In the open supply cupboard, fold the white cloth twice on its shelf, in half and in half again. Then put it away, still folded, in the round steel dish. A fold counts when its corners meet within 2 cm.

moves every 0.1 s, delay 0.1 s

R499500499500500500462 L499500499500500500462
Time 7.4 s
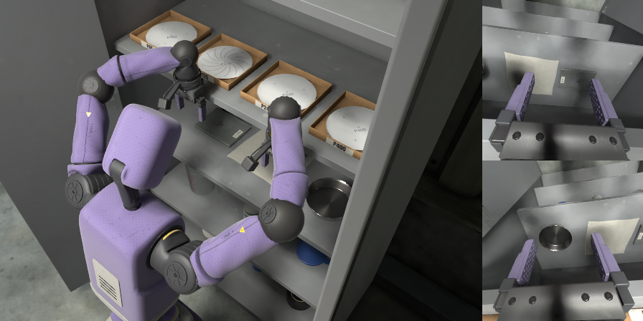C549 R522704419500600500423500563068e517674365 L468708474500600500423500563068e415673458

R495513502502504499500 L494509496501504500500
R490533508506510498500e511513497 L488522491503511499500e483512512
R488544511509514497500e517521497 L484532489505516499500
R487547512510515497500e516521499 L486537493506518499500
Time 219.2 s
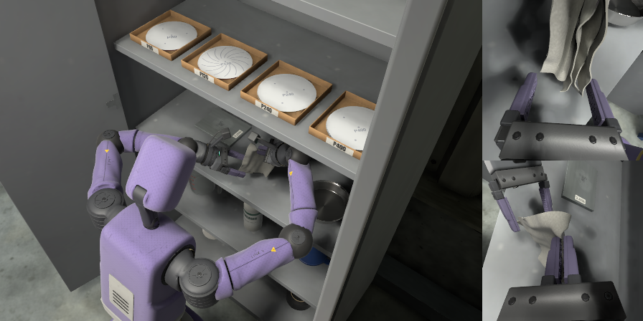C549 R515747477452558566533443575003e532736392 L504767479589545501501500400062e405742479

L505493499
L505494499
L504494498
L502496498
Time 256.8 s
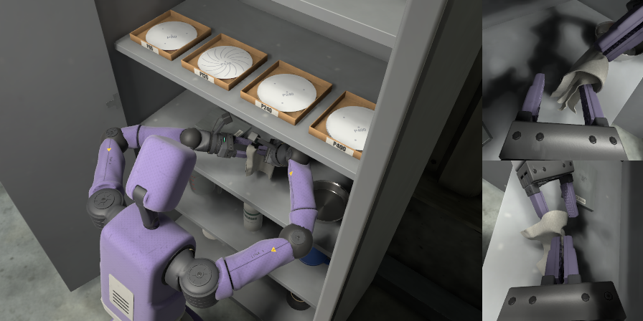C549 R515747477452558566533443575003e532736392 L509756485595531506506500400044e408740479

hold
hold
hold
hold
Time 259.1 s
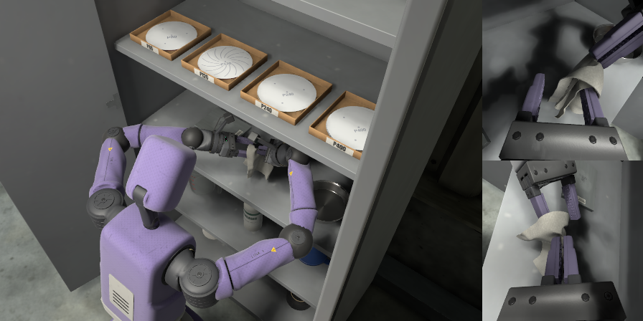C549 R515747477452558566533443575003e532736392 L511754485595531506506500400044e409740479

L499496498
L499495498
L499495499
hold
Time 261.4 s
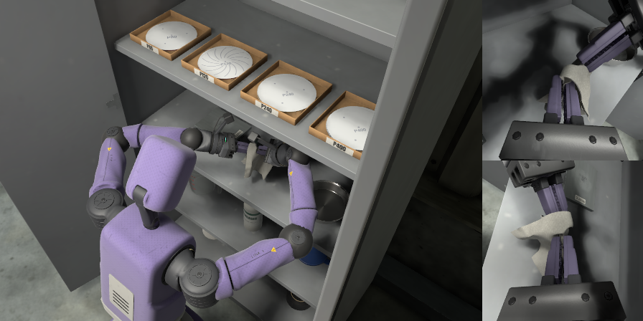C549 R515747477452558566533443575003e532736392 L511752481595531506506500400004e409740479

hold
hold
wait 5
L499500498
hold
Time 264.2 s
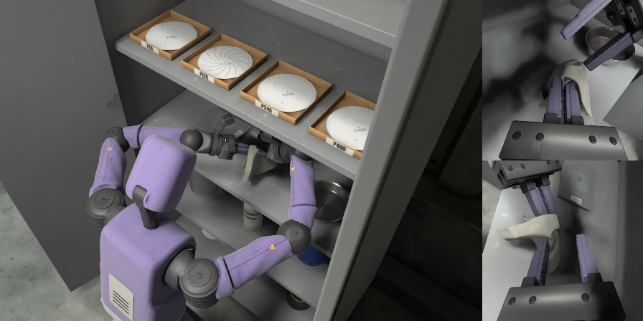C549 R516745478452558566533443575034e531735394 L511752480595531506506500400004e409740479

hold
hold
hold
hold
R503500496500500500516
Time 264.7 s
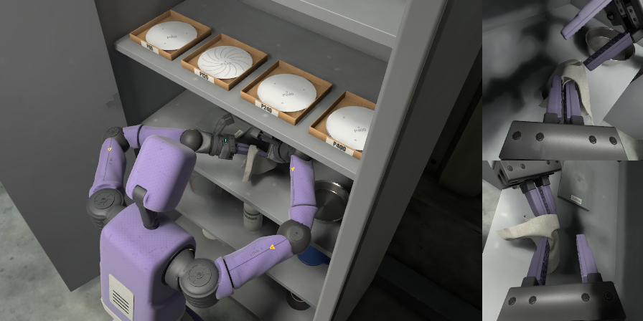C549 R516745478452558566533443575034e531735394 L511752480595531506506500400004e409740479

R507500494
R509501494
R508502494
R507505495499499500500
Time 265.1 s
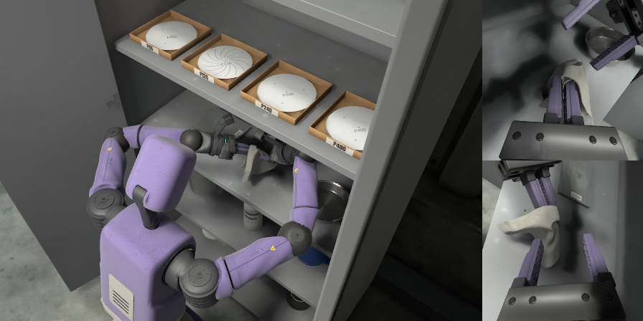C549 R519745476452558565533443575050e531735393 L511752480595531506506500400004e409740479

R505508496498498501500
R503509497497498501500
R502509498496498502500
R501510498495497502500
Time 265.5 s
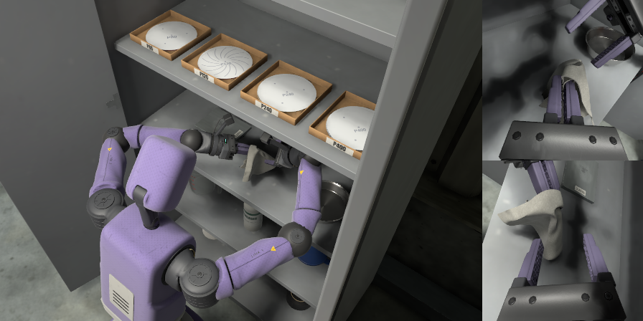C549 R522748475450560563532446577050e531737393 L511752480595531506506500400004e409740479

R500510498495497502500
R499506498
hold
hold
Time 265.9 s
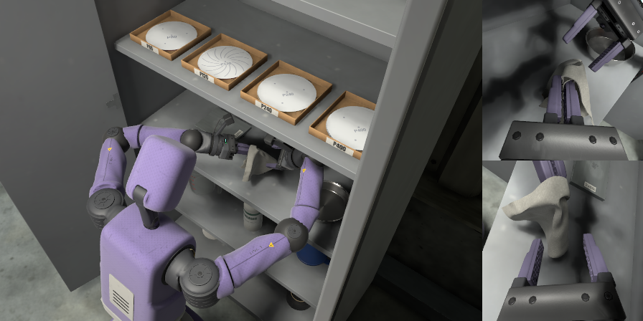C549 R523752475446562557531451582050e530737396 L511752480595531506506500400004e409740479

hold
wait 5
R497502500
R495504502
R494505503
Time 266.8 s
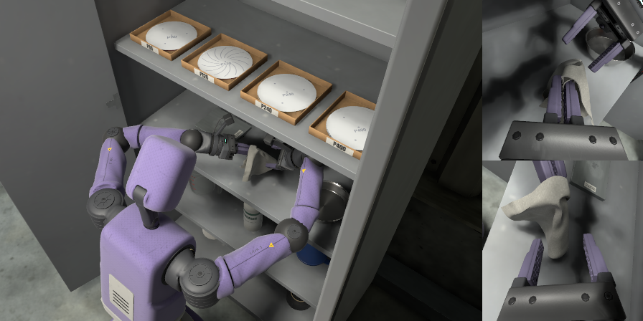C549 R523753475446562557531451582050e530738396 L511752480595531506506500400004e409740479

R494505502
R494505502
R494504502
R494504502
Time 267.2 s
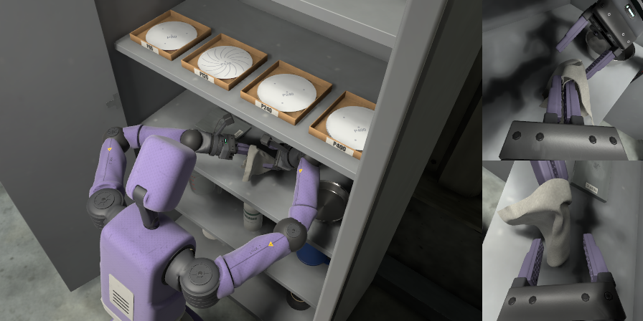C549 R521755477446562557531451582050e529739398 L511752480595531506506500400004e409740479

R494504502
hold
R498500498
hold
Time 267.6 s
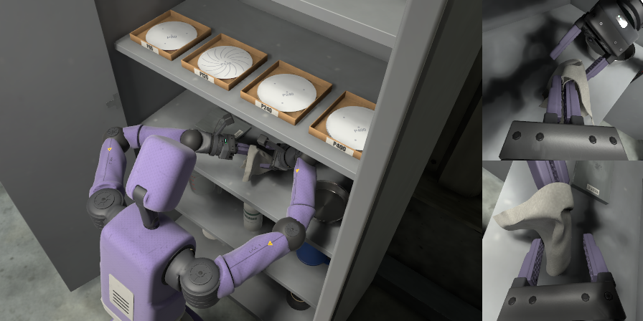C549 R519757479446562557531451582050e529740399 L511752480595531506506500400004e409740479

R499500498
hold
hold
R499499498500500500460
R499499498500500500460
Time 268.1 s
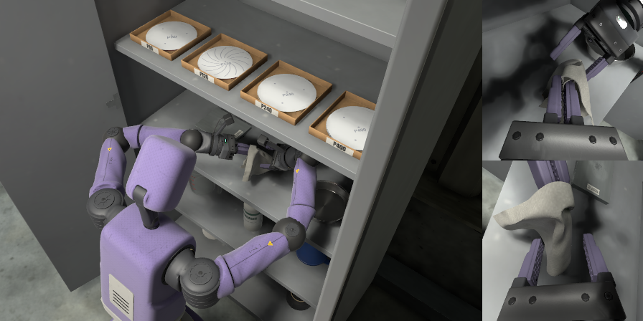C549 R519757479446562557531451582050e529740398 L511752480595531506506500400004e409740479

R499500498500500500460
R499500498500500500460
R499499498500500500473
R498499498
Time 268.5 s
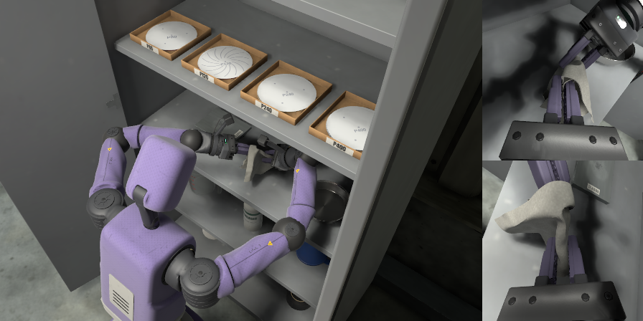C549 R519757479446562557531452582010e529740399 L511752480595531506506500400004e409740479

hold
hold
hold
R499499498
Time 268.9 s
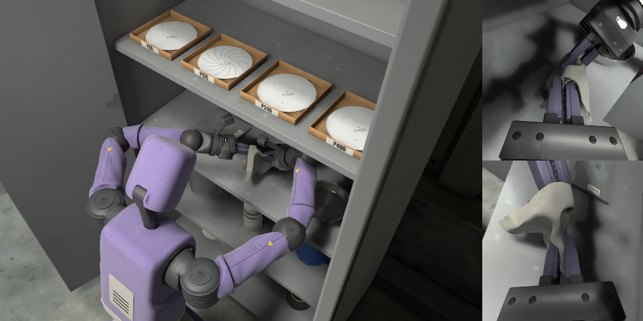C549 R519757479446562557531452582006e529740399 L511752480595531506506500400004e409740479

hold
hold
R499499498
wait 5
R499495498502501500500
R500490498503502501500
R500489498504503501500
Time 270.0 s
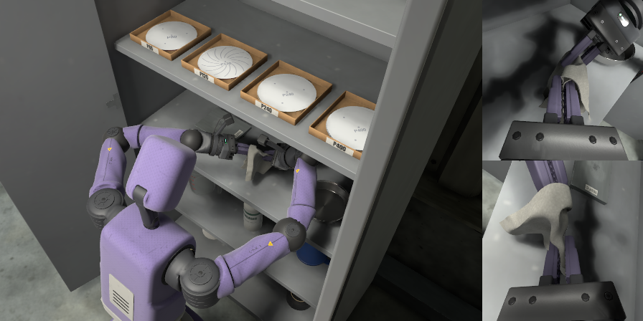C549 R519756479446561558532450581006e529740398 L511752480595531506506500400004e409740479

R499489498504503501500
R500489498503503501500
R500490498503502501500
R500494498503501501500
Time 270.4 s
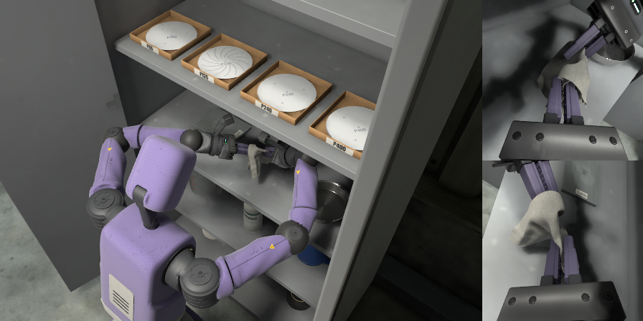C549 R519751479448557564536447577004e530739396 L511751480595531506506500400004e409740479

hold
R499498498
hold
L499500499500500500527
L498500500
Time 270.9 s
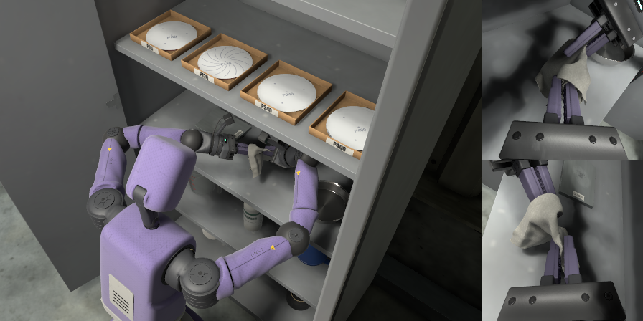C549 R519750479448555565537446575004e530739395 L511751480595530506506500400004e409740479

L497501502
L498500502
L498500502
L498500503
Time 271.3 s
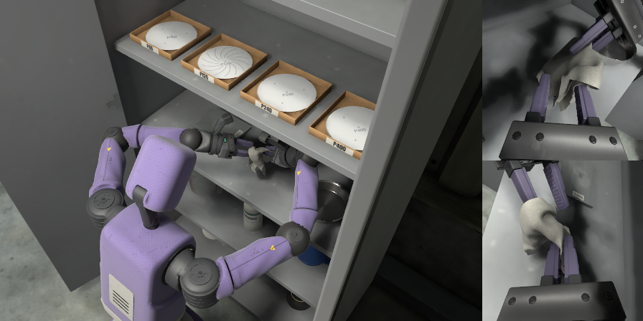C549 R520750479448555565537446575004e531739395 L510752481595531506506500400031e409740479

L498500503
L498500501
hold
hold
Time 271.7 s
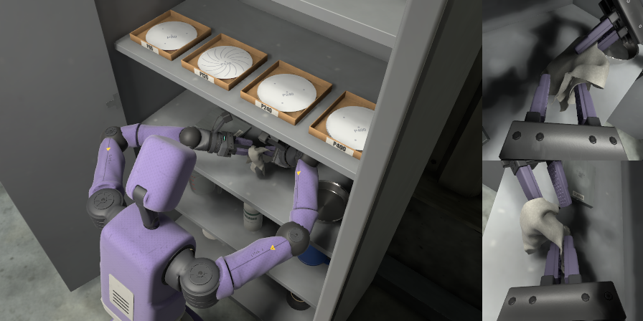C549 R520750479448555565537446575004e531739395 L510752483595531506506500400031e408739479

L499500498
R498498498 L494500497
R498497497500501500500 L489500496
R498496497501501500500 L488501495
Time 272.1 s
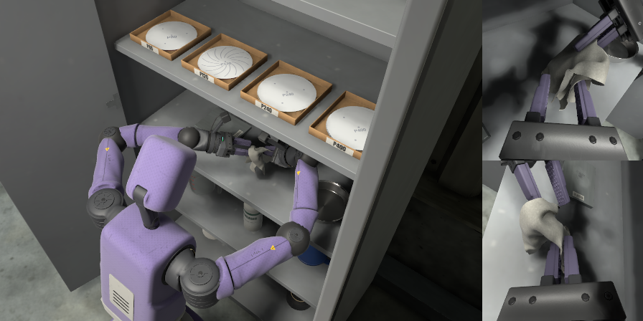C549 R519750479448555565537446575004e531739395 L508752483595531506506500400031e407739479

R498496497501501501500 L488502494
R497496497501501501500 L488502494500500501500
R497496497 L489502494
R498496497501501500500 L489503493500501502500
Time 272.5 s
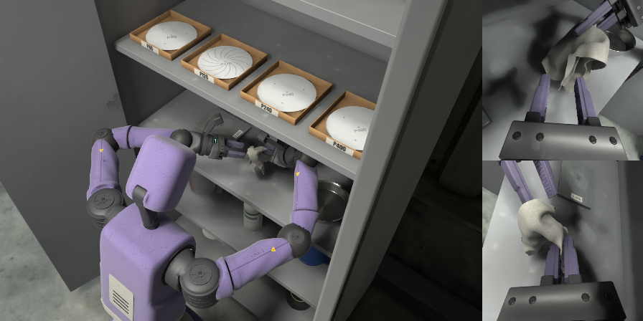C549 R519748478449554567539445574004e531739393 L502753481595531506507500400031e401740478

R498496497 L489504493500501502500
R498496497501500501500 L490504493500501502500
R498496497501500501500 L490505492500501503500
R498496497501501500500 L491505492500501503500
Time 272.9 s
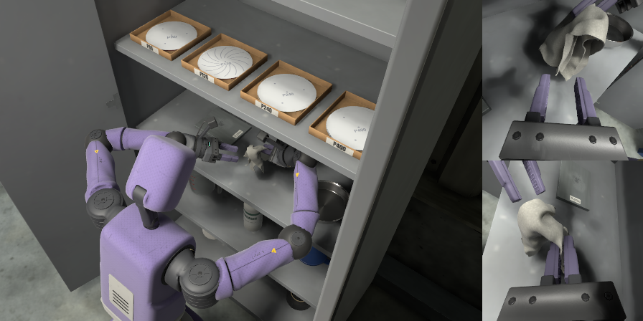C549 R518747478449553568540445573004e532739392 L498755479594534505505500400031e397740477

R498496497501501500500 L492505492500501503500
L495503494
R499499498 L499501497500500501500
L500500498
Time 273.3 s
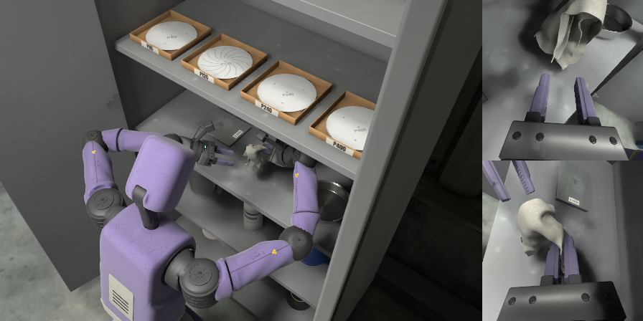C549 R518746477449552569540444572004e532738391 L495757477593537504504500400031e394740476

hold
hold
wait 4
R498499498504502495500 L498500498500499500520
R497499498507505490500 L496501497
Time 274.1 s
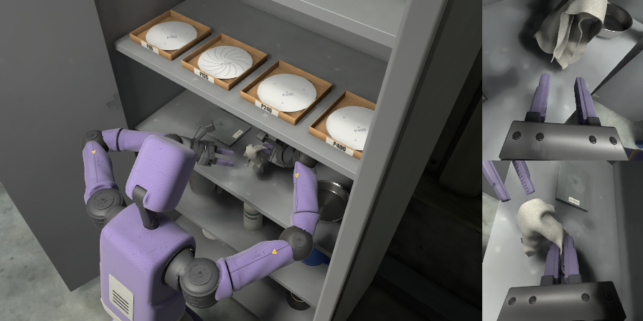C549 R518746477450552569540443572004e532738391 L495757477593538504505500400031e395740476

R497499497508505488500e504496490 L495502497
R496499497508504488500 L496502497500500499500
R496499497507503488500 L496502497
R497499497507502487500 L496502497500499499500
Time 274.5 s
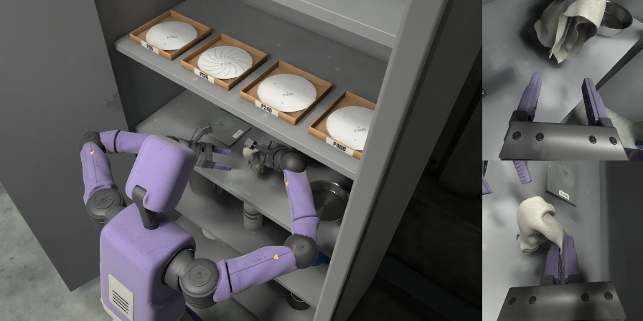C549 R516746477465551579533428561004e534737385 L493758476593537505505500400051e393741476

R497499496506501486500 L496502497
R496500496504501486500 L495502497
R496499496503501486500 L495502497
R495499496502500485500 L496502497500499500500
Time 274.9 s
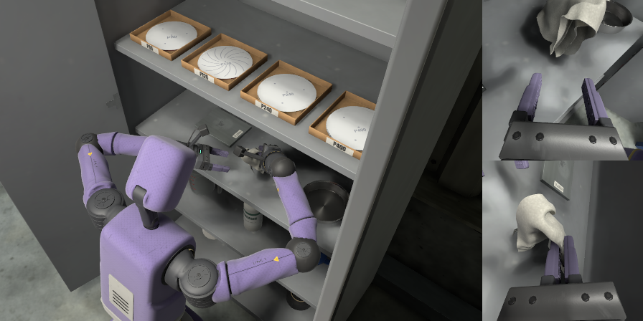C549 R515746476478551583518418555004e535735382 L491759475593536506506500400051e391742475

R495499496501500485500 L496502497
R496499496500500485500 L495502497
R496499496500499485500 L495502497501499499500
R496498496500500485500 L496502497
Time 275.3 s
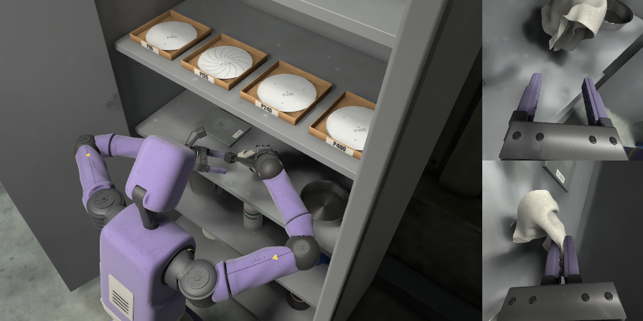C549 R514745474490554584498416554003e534732382 L489760475593536507507500400051e389742474

R496498496499500485500 L496502497
R495497495498500485500e496488504 L496502497
R494497494496501486500 L496502497500499500500
R493497493494502487500 L495502497
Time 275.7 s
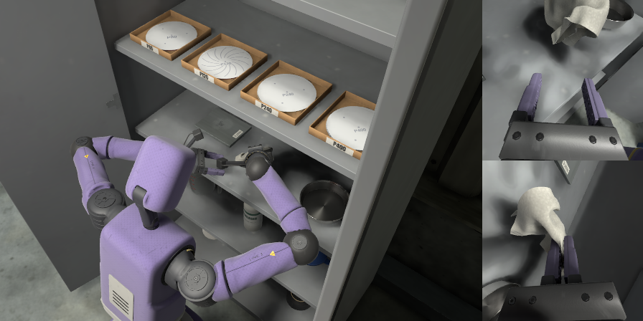C549 R512745473503556583479420556003e533727383 L487762474593535508508500400051e387743473

R492496492492503489500 L495502497
R492496492489503491500 L496502497500499499500
R493497493487504494500 L496502497
R494497493487505496500 L496502497
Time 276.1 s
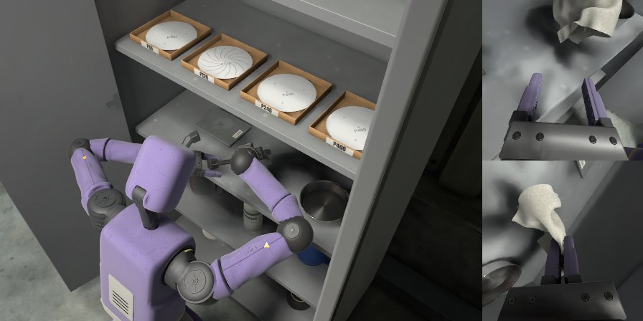C549 R508743470516566573470433568003e530721386 L485763473594534509510500400051e385744472

R497497495492503498500
hold
R500499498
hold
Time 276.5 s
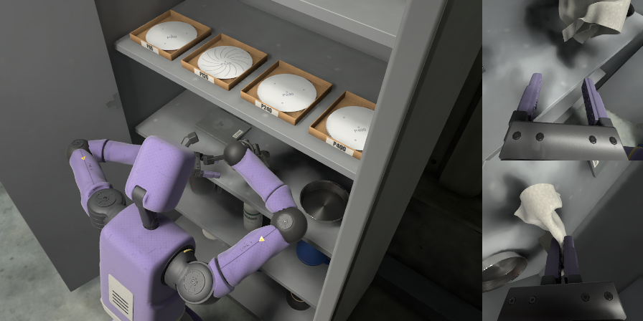C549 R507743469520573566471440575003e526717390 L485763473594534509510500400051e384745472

hold
hold
hold
hold
